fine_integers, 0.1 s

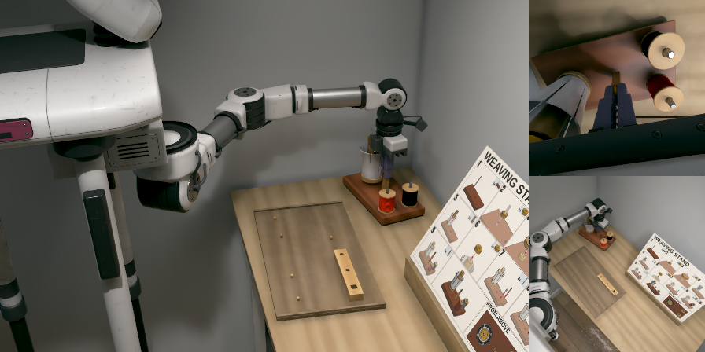R 813 279 934, 0 0 -100, 14 -99 0, 4. Base. Camera 208 -1185 1857, 16 85 -51, 98 -21 -4
81306,27926,93397,-31312,-2253,-1,380,0,0,0

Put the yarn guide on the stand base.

81304,27923,93390,-31314,-2252,4,1980,-3,0,0
